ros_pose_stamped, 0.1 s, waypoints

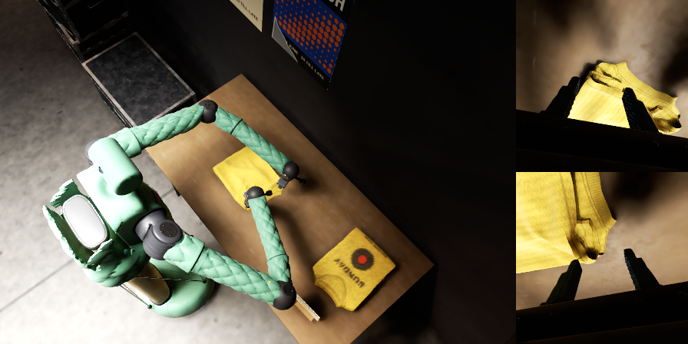R 547 -194 88, 0 21 -98, -5 -98 -21, 62. L 760 -206 98, 1 20 -98, -96 -26 -6, 62. Base. Camera 95 -910 2184, 26 36 -90, 78 -62 -3
right_pose: {position: {x: 0.5471, y: -0.1943, z: 0.0878}, orientation: {x: -0.994, y: 0.024, z: 0.004, w: 0.103}}
right_gripper: {position: 0.0618}
left_pose: {position: {x: 0.7602, y: -0.2056, z: 0.0979}, orientation: {x: -0.791, y: 0.604, z: 0.057, w: 0.081}}
left_gripper: {position: 0.0620}
base: {forward: 0.0000, left: 0.0000, turn_left: 0.000}

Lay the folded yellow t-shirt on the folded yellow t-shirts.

right_pose: {position: {x: 0.5472, y: -0.1912, z: 0.0854}, orientation: {x: -0.994, y: 0.024, z: 0.005, w: 0.102}}
left_pose: {position: {x: 0.7604, y: -0.2035, z: 0.0952}, orientation: {x: -0.740, y: 0.666, z: 0.063, w: 0.071}}
